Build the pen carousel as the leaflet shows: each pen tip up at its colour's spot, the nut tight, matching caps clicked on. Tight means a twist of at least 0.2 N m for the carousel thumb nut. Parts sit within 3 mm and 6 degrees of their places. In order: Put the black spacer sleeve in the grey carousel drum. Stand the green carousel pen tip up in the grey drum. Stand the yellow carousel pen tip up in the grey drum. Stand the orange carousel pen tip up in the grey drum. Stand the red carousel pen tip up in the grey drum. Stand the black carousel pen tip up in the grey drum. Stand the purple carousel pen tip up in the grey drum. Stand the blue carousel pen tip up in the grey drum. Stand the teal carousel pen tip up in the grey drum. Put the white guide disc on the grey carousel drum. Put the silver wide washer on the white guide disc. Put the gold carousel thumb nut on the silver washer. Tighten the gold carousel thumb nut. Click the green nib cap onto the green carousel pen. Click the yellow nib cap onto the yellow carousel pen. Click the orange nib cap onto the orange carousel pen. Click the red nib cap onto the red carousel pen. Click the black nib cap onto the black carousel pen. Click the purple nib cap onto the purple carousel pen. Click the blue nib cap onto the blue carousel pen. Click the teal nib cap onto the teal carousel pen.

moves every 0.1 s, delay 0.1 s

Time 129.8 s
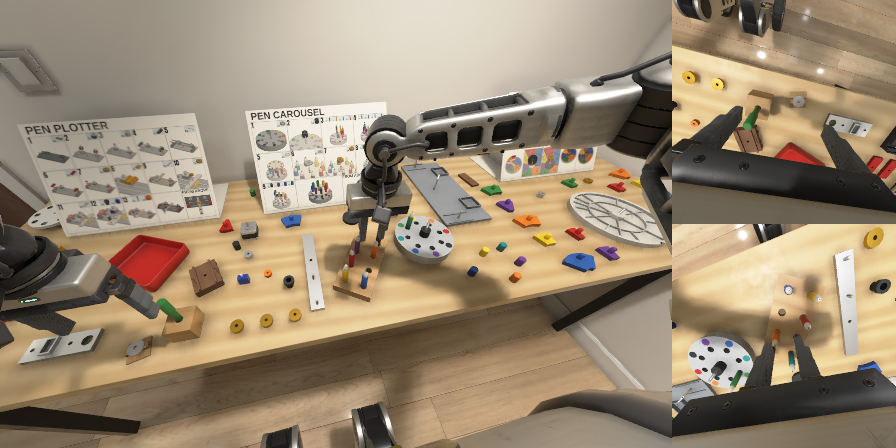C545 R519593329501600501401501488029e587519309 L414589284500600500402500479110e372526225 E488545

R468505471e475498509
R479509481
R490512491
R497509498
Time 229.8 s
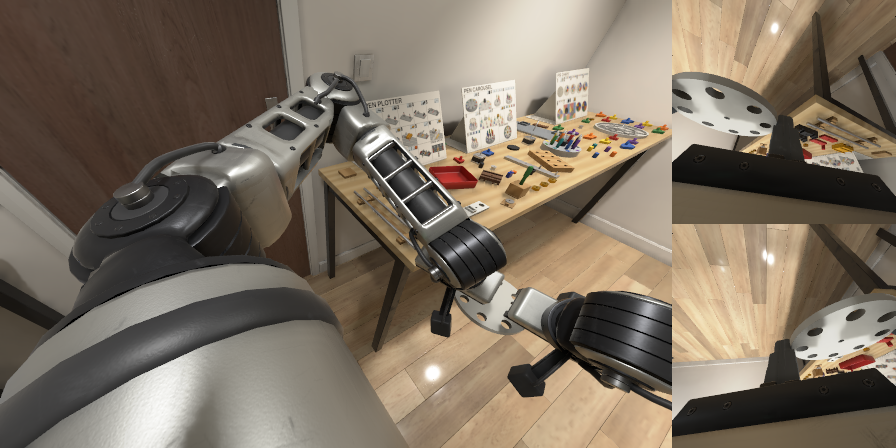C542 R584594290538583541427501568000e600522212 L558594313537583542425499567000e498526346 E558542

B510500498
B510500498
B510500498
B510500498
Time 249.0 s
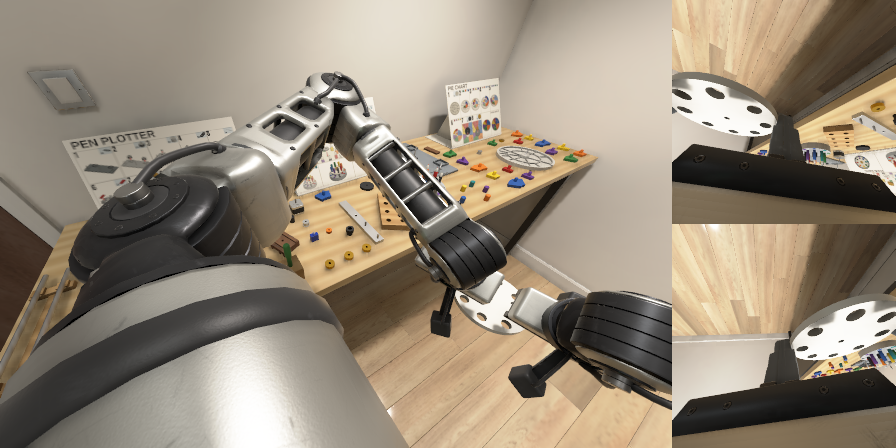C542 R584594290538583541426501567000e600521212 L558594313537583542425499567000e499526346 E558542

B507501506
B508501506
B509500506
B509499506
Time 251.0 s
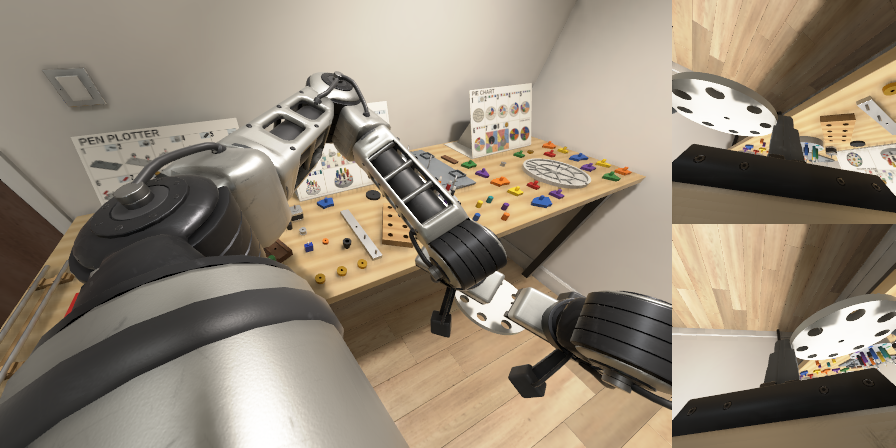C542 R584594290538583541426501567000e600521211 L558594313537583542425499567000e498526346 E558542

B510500508
B511500507
B511500507
B510500507
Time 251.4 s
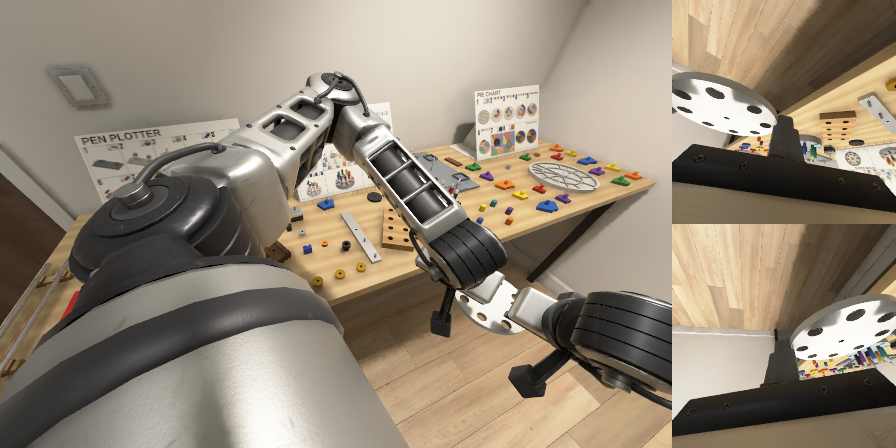C542 R584594290538583541426501567000e600521212 L558594313537583542425499567000e498526346 E558542

B509500507
B509500506
B509500506
B508500506
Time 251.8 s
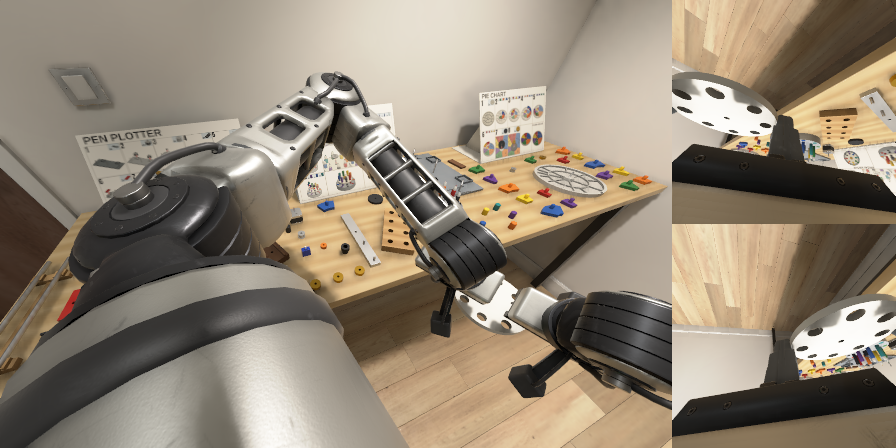C542 R584594290538583541426501567000e600521212 L558594313537583542425499567000e499526346 E558542

B508500506
B507500505
B507500505
B506500505
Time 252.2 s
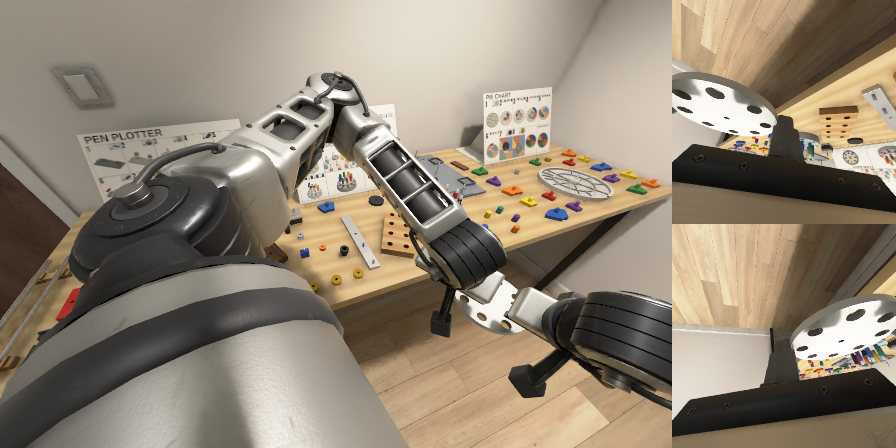C542 R584594290538583541426501567000e600521212 L558594313537583542425499567000e499526346 E558542

B506500504
B505500504
B505500503
B504500503
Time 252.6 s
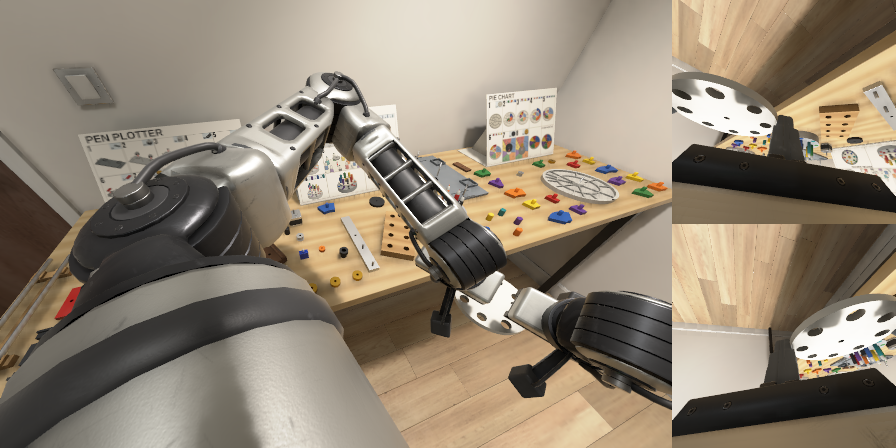C542 R584594290538583541426501567000e601521212 L558594313537583542425499567000e499526346 E558542

B503500502
B503500502
hold
B502500501
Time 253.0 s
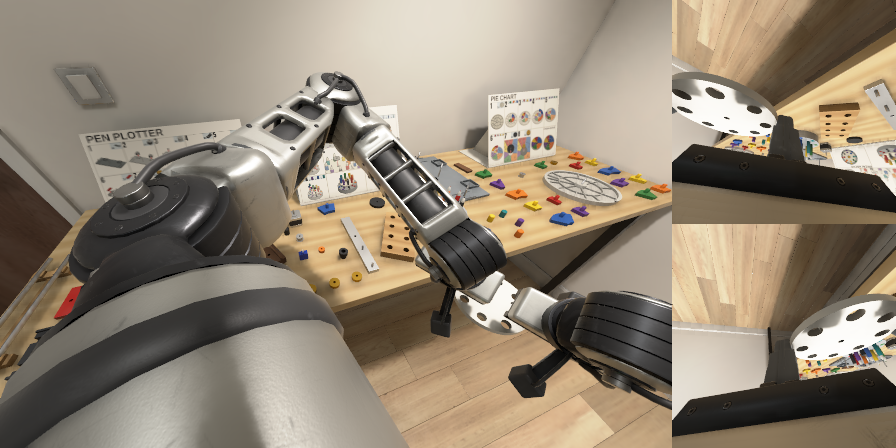C542 R584594290538583541426501567000e600521212 L558594313537583542425499567000e499526346 E558542

hold
hold
B501500501
B502500502
B504500503
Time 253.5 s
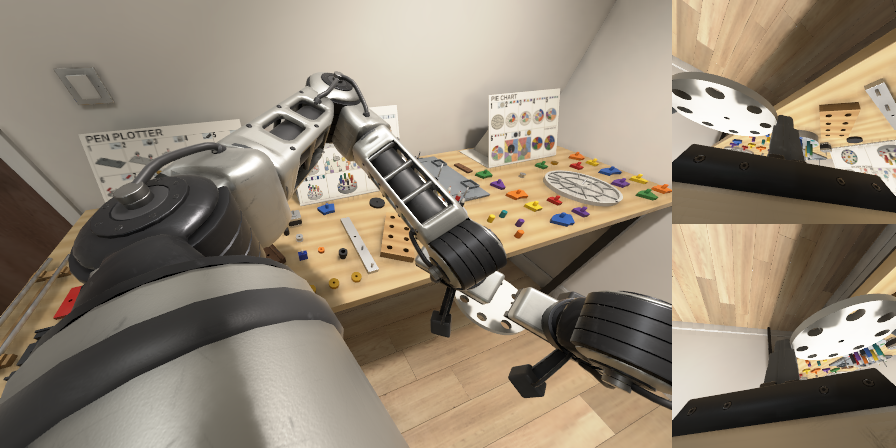C542 R584594290538583541426501567000e601521212 L558594313537583542425499567000e499526346 E558542

B506500504
B507500505
B508500506
B509500507
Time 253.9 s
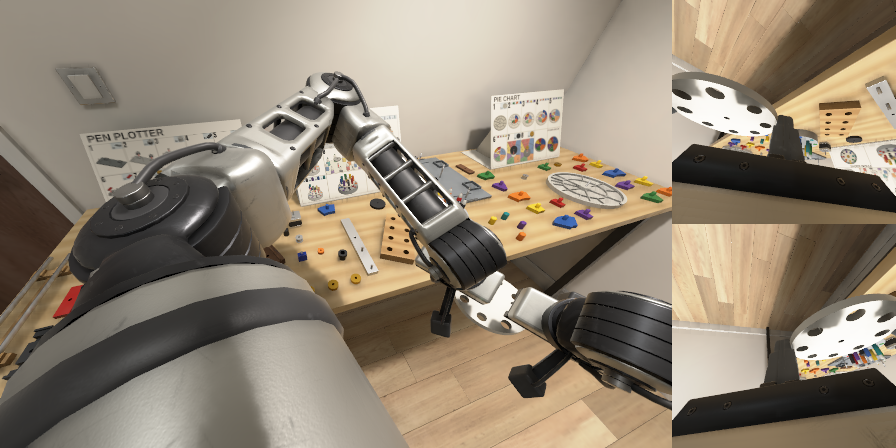C542 R584594290538583541426501567000e601521212 L558594313537583542425499567000e499526346 E558542

B510500507
B510500507
B510500507
B510500508
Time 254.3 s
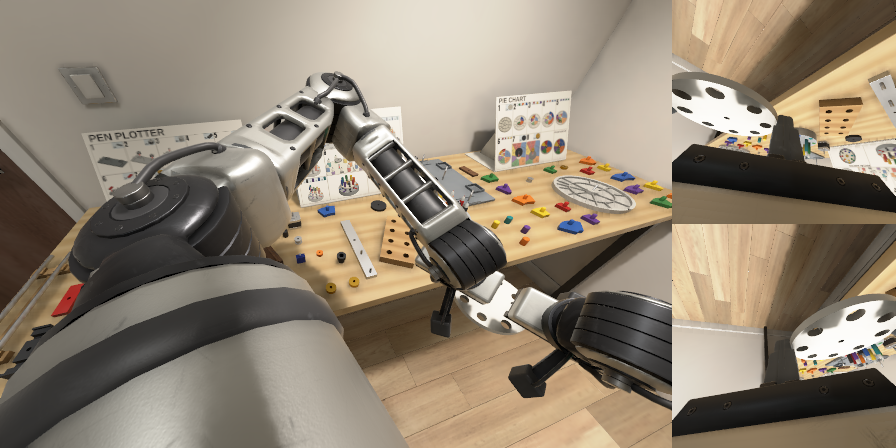C542 R584594290538583541426501567000e601521212 L558594313537583542425499567000e499526346 E558542

B511500508
B511500507
B510500506
B508500506
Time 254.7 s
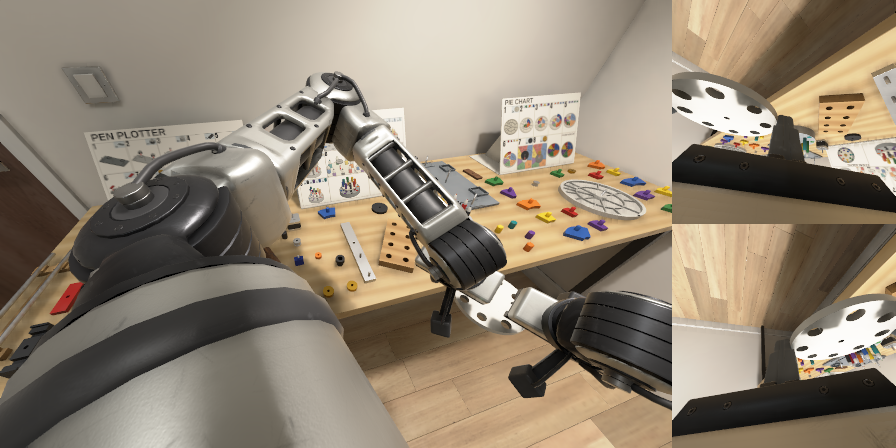C542 R584594290538583541426501567000e601521212 L558594313537583542425499567000e499526346 E558542

B507500506
B507500505
B506500504
B504500503
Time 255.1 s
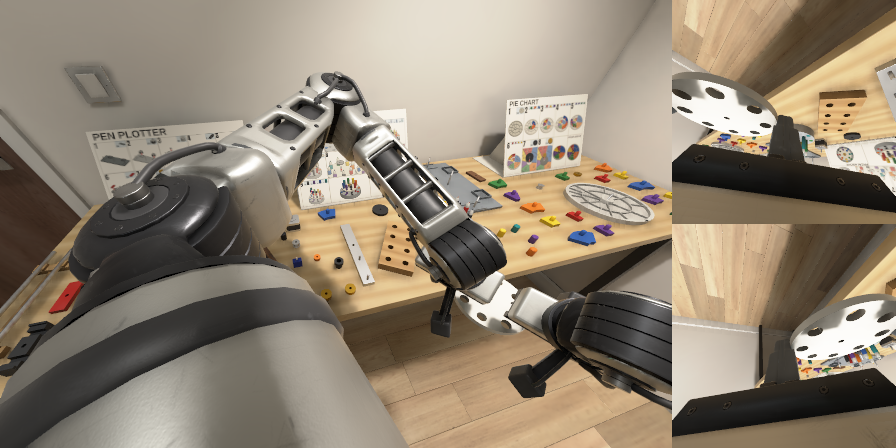C542 R584594290538583541426501567000e601521212 L558594313537583542425499567000e499526346 E558542

B503500502
hold
hold
B501500501
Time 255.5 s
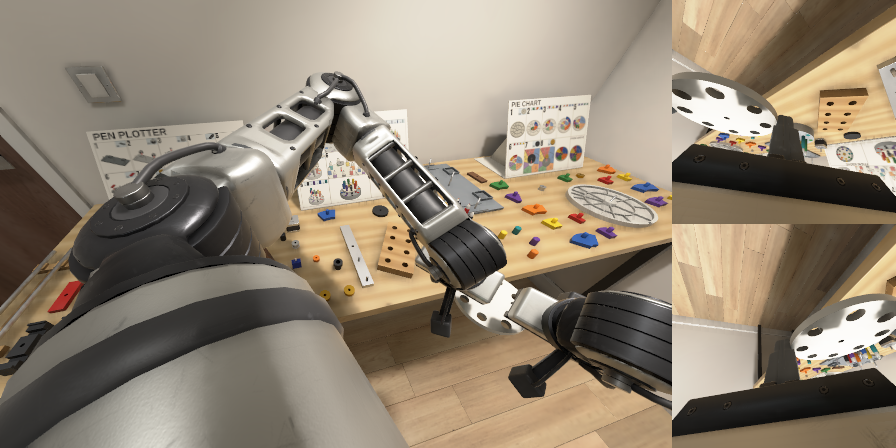C542 R584594290538583541426501567000e601521212 L558594313537583542425499567000e499526346 E558542

B503500503
B505500504
R498500502 B506500504
B508500505
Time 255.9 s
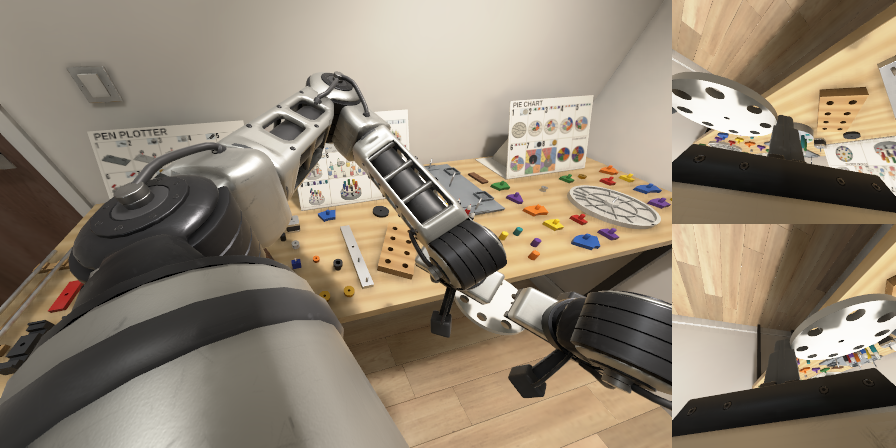C542 R584594290538583541426501567000e601521212 L558594313537583542425499567000e499526346 E558542

B509500506
B509501507
B509501507
B510500507
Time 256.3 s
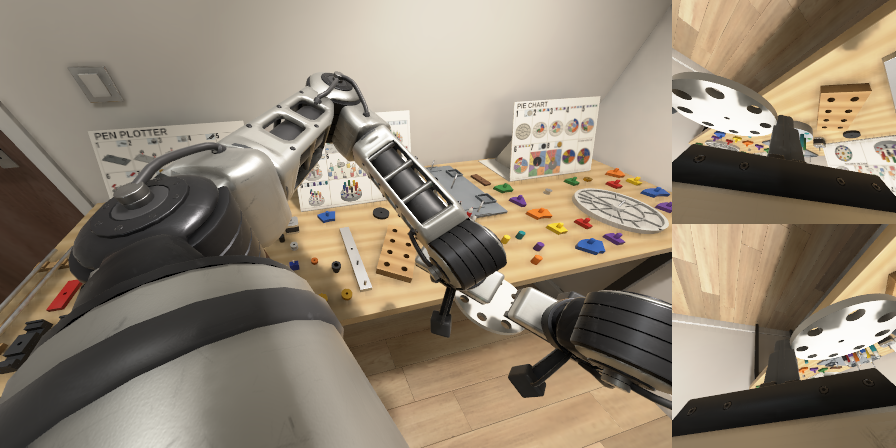C542 R584595290538583541426501567000e600522212 L558594313537583542425499567000e499526346 E558542

B511500507
B511500508
B510500508
B510500507
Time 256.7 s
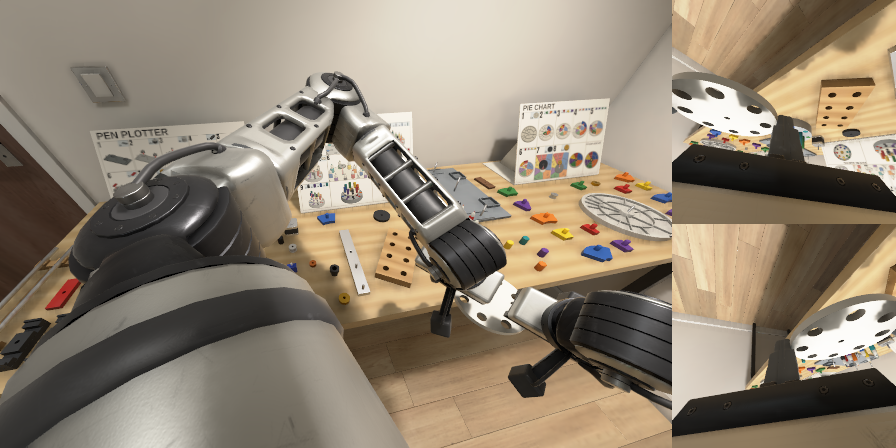C542 R584594290538583541426501567000e600522212 L558594313537583542425499567000e499526346 E558542

B509500506
B509500506
B508500506
B507500505
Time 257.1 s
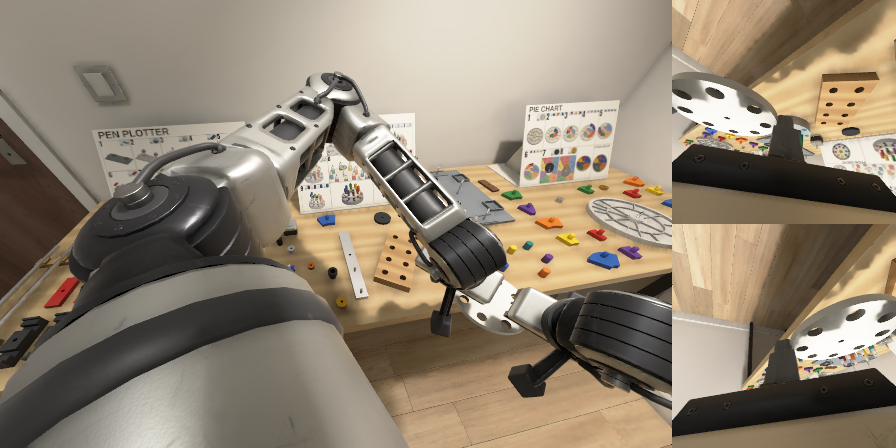C542 R584594290538583541426501567000e601522213 L558594313537583542425499567000e499526347 E558542

B505500504
B503500503
B502500502
hold
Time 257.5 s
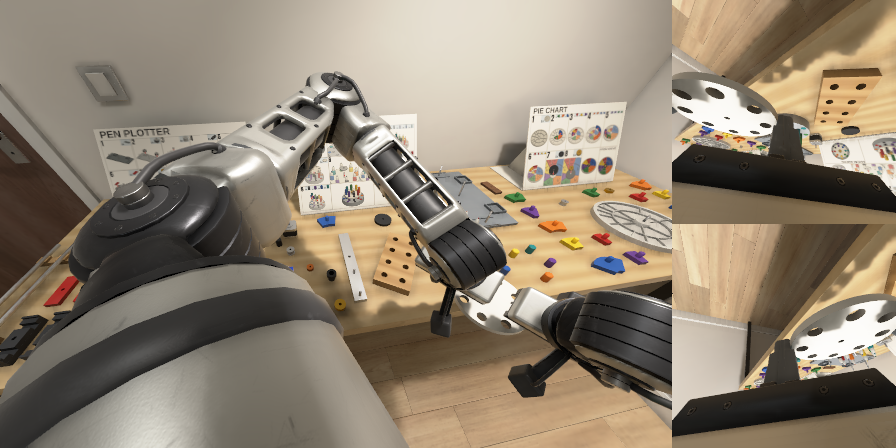C542 R584594290538583541426501567000e600522212 L558594313537583542425499567000e499526346 E558542

B501500500
B502500501
B504500503
B505500504
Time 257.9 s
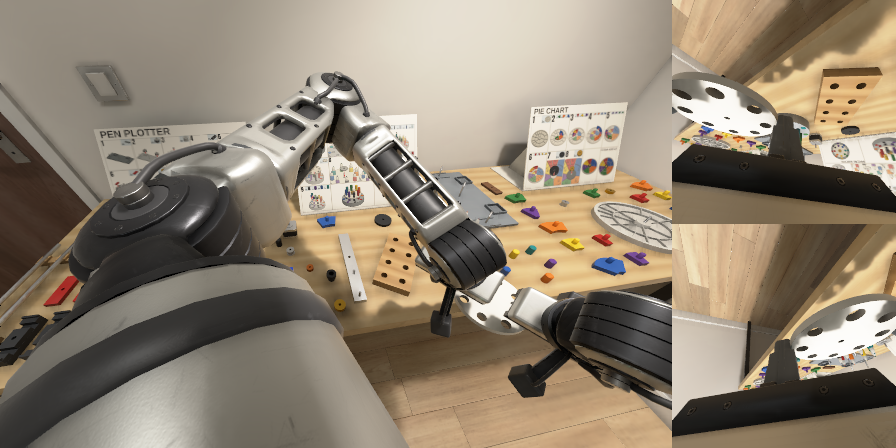C542 R584594290538583541426501567000e601522212 L558594313537583542425499567000e499526346 E558542

B506500504
B507500505
B509500506
B510500507
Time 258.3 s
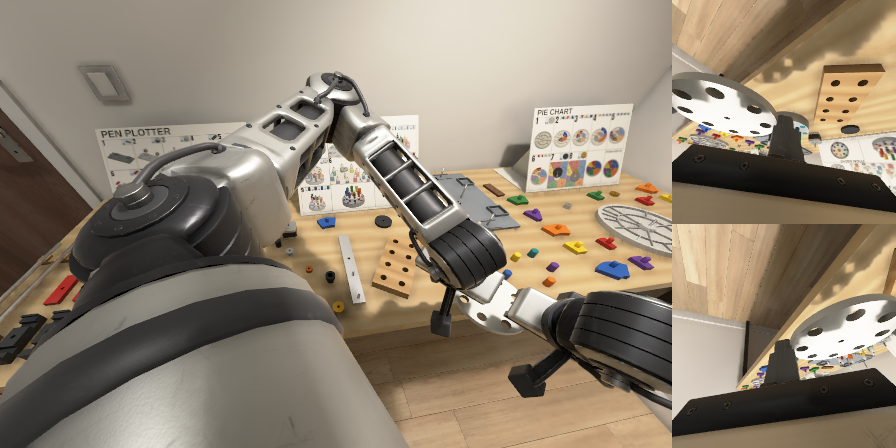C542 R584594290538583541426501567000e601522212 L558594313537583542425499567000e499526346 E558542

B510500507
B510500507
B510500507
B511500508
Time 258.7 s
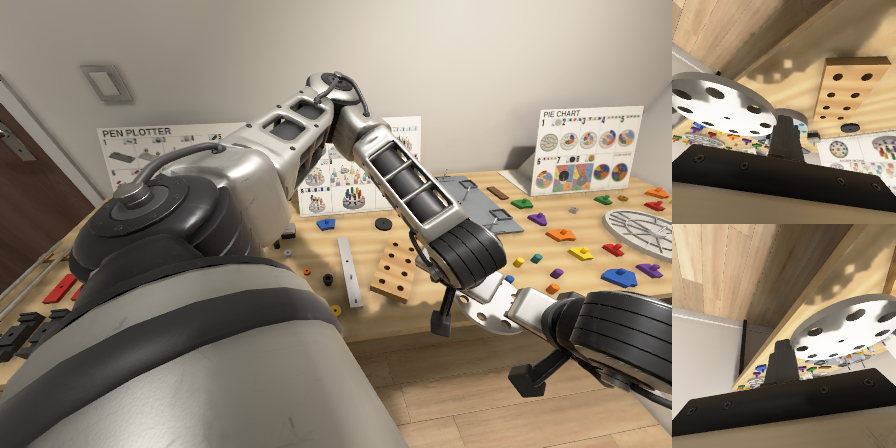C542 R584594290538583541426501567000e601522212 L558594313537583542425499567000e499526346 E558542

B511500508
B510500507
B509500506
B508500506
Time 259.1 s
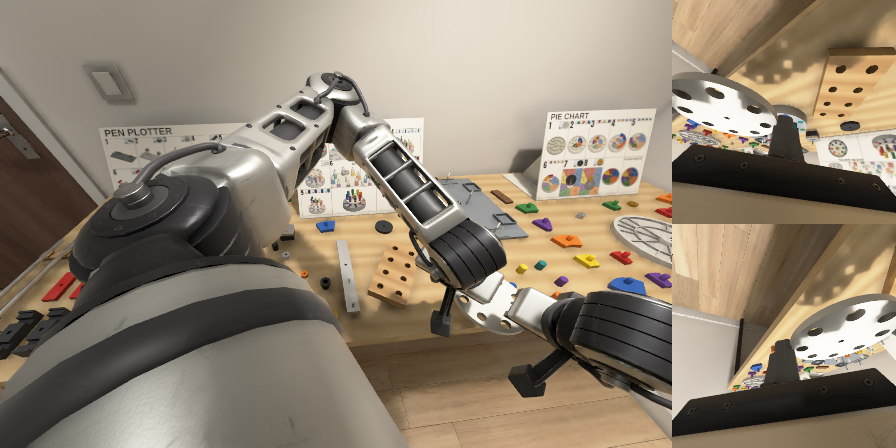C542 R584595290538583541426501567000e600522212 L558594313537583542425499567000e499526346 E558542

B507500506
B506500505
B505500504
B504500502
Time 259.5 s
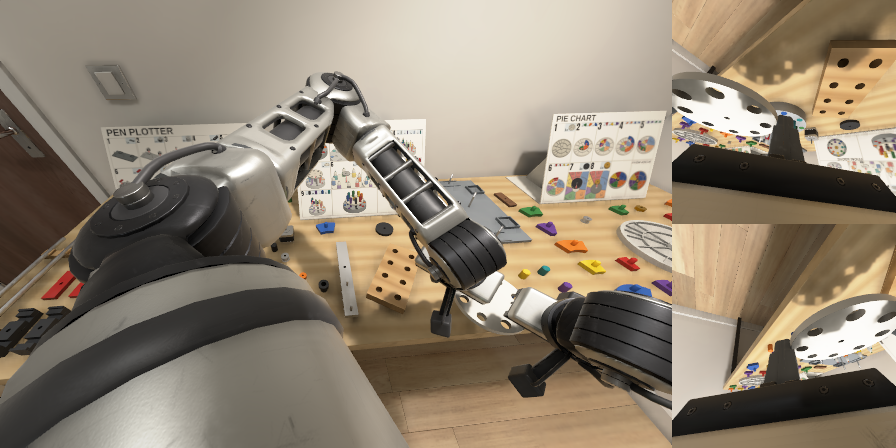C542 R584594290538583541426501567000e601522212 L558594313537583542425499567000e499526346 E558542

B503500501
hold
B501500501
B502500502
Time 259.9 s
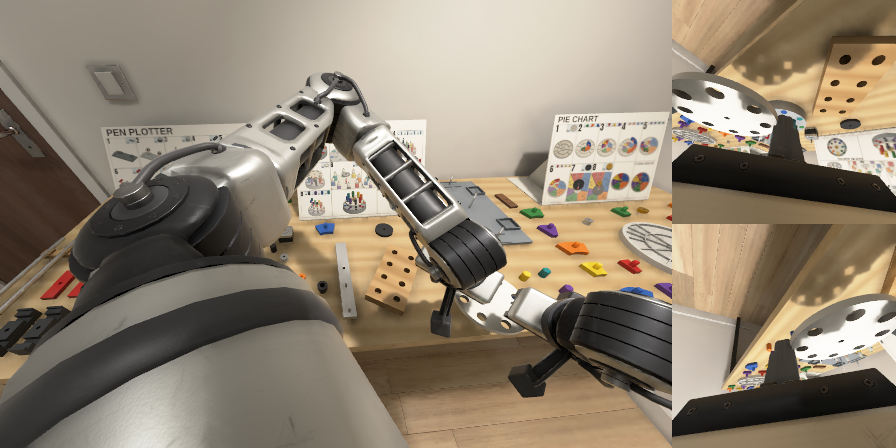C542 R584594290538583541426501567000e601522212 L558594313537583542425499567000e499526346 E558542

B503500503
B505500504
B507500504
B508500505
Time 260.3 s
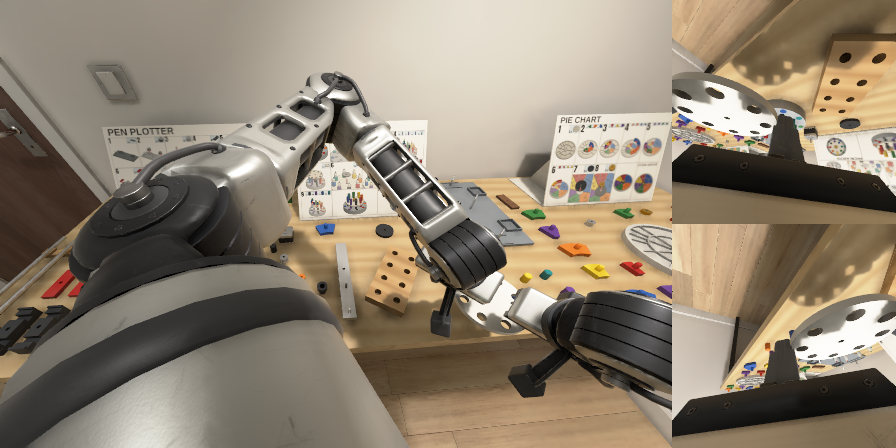C542 R584594290538583541426501567000e601522212 L558594313537583542425499567000e499526346 E558542

B508500506
B509500507
B510500507
B511500507
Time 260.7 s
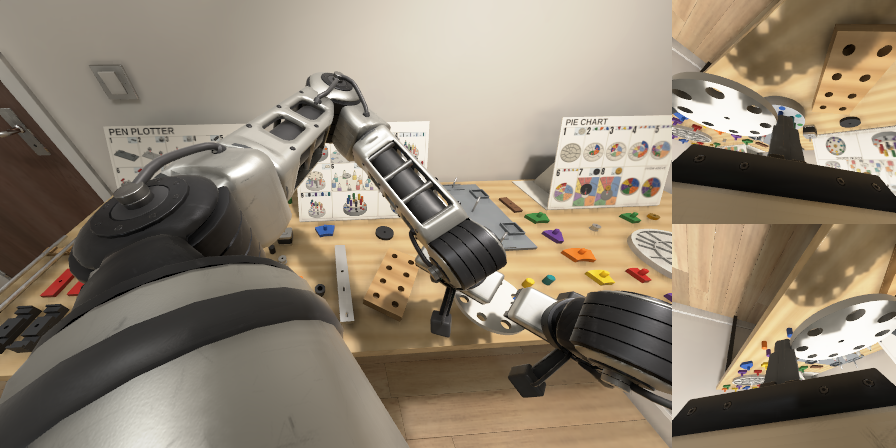C542 R584594290538583541426501567000e601522213 L558594313537583542425499567000e499526347 E558542

B511500508
B511500508
B510501508
B510501507
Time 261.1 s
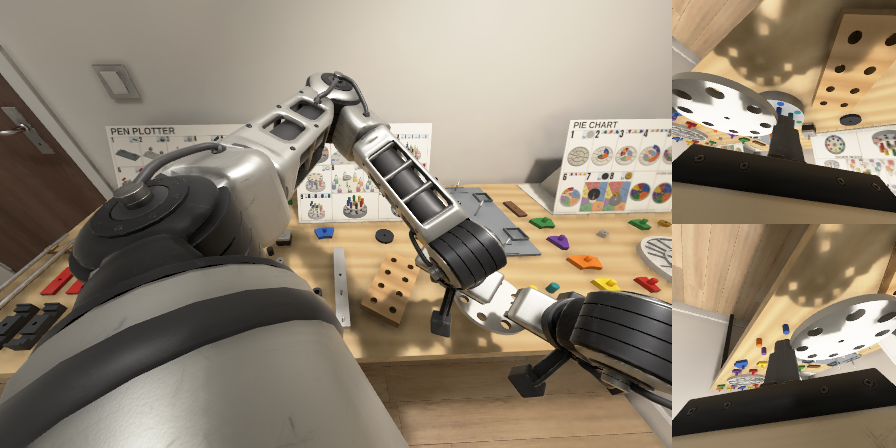C542 R584594290538583541426501567000e601522213 L558594313537583542425499567000e499526347 E558542

B509500506
B508500506
B507500505
B506500505
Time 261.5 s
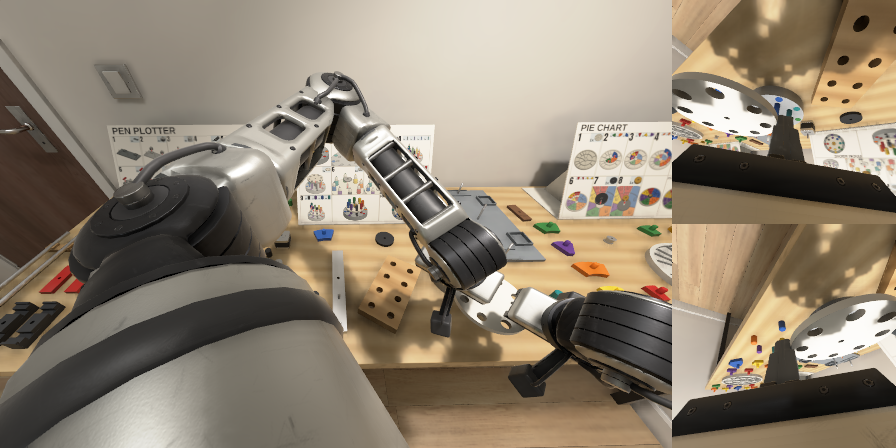C542 R584595290538583541426501567000e600522212 L558594313537583542425499567000e499526346 E558542

B505500504
B504500503
hold
hold
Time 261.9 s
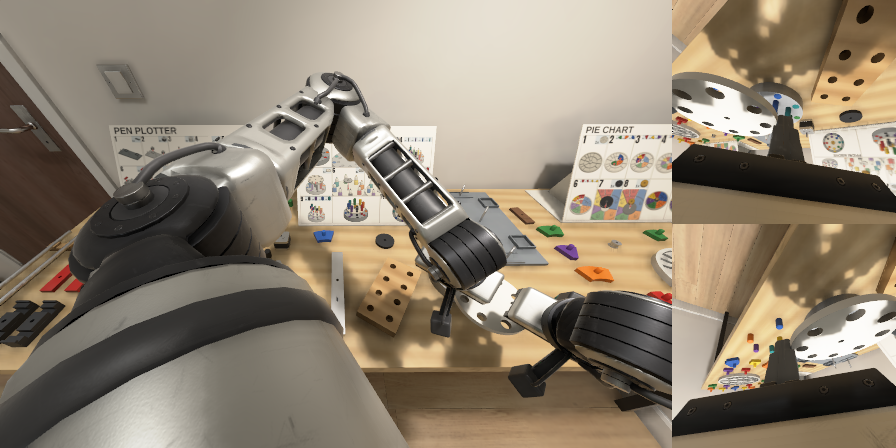C542 R584594290538583541426501567000e601522212 L558594313537583542425499567000e499526346 E558542

B501500501
B502500502
hold
hold
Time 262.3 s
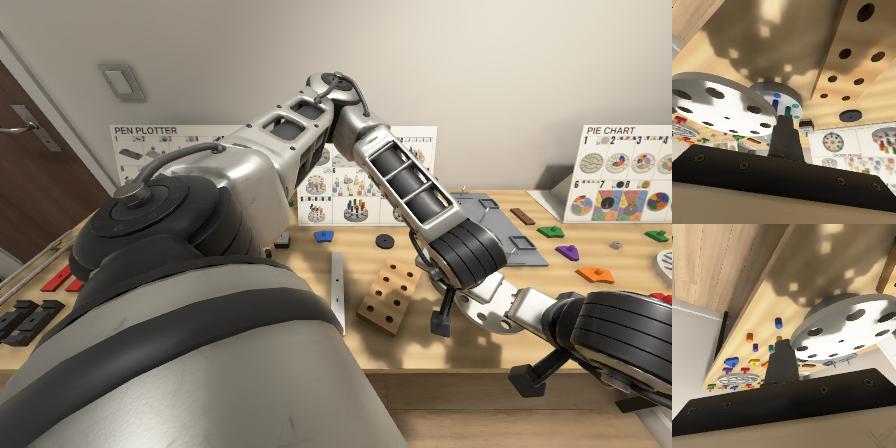C542 R584594290538583541426501567000e601522212 L558594313537583542425499567000e499526346 E558542

hold
hold
hold
R501499511 L505499509
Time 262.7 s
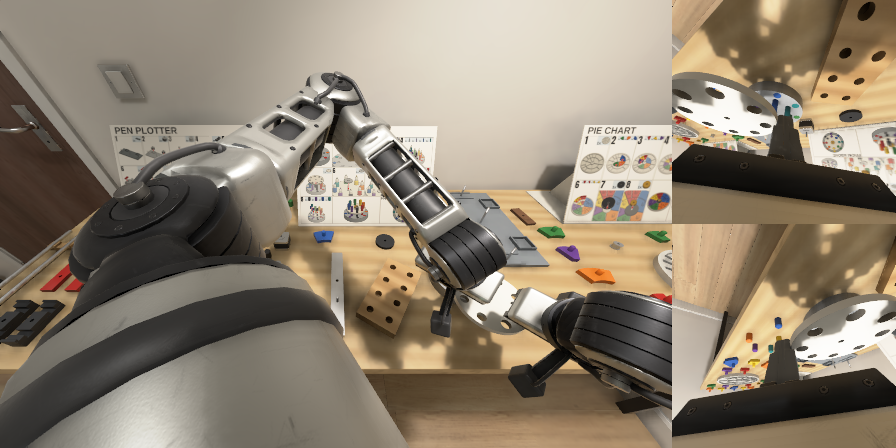C542 R584594290538583541426501567000e601522212 L558594313537583542425499567000e499526346 E558542

R505498522 L509498520
R508498533 L513498531
R510498538 L515497537
R511497541501501500500 L515497539500502499500
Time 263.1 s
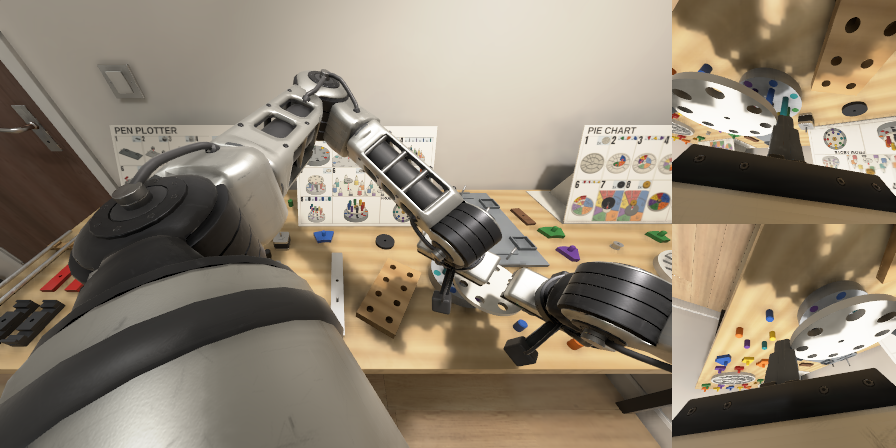C542 R588594300538583541426501568000e599522216 L562594323537583542425499567000e494525348 E558542

R511497541 L515497540
R510499540 L515500538
R510503536 L514502534
R505508524501500501500 L509508522499501500500
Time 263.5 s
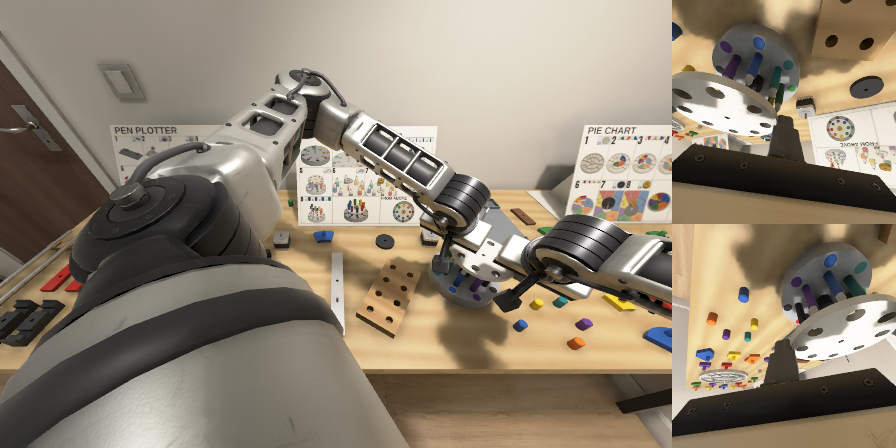C542 R593594316539583540427501569000e592526227 L567594340538583542426499568000e487525349 E558542

R501510512 L505511510
R499507505 L502508502
hold
hold
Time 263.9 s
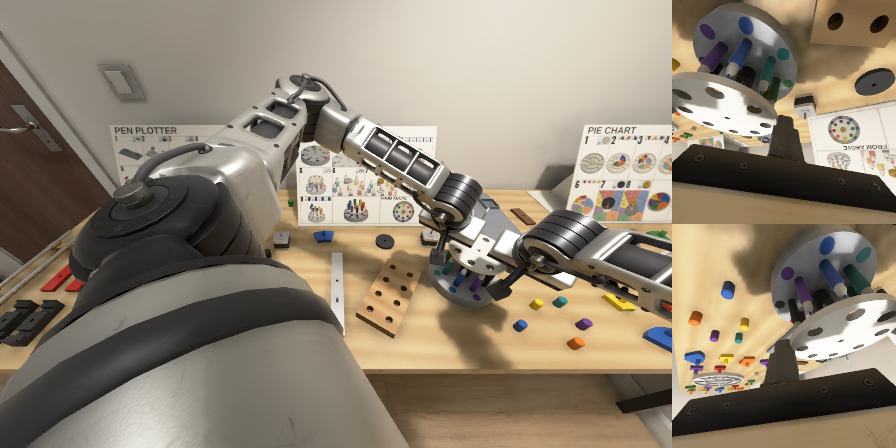C542 R595597321538583540428500569000e589530231 L569597344537583541427500568000e486527350 E558542

hold
R498500501
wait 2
R497505501500500500500 L502505499500501499500
R497511501500501500500 L502511500500502499500
R497515501 L502514500
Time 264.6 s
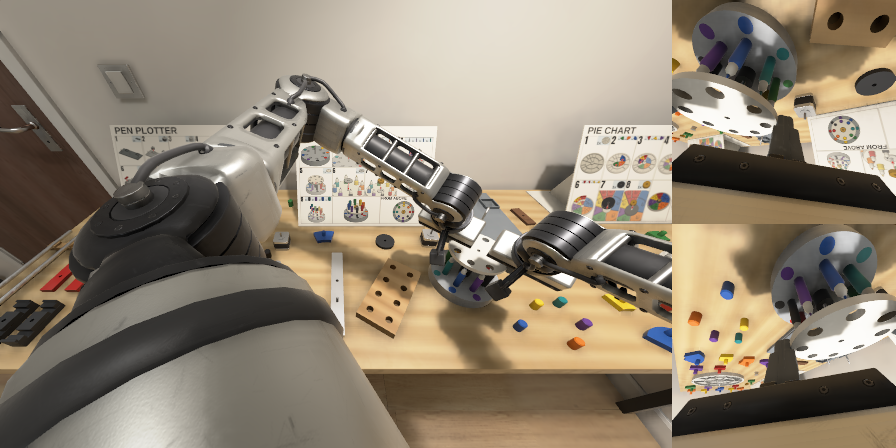C542 R595598321539583540428500569000e589530232 L569598345538583541427500568000e486527350 E558542

R498514501 L502513499
R498512501 L501513498
R498512501 L501512498e505502499
R498512501 L501511499
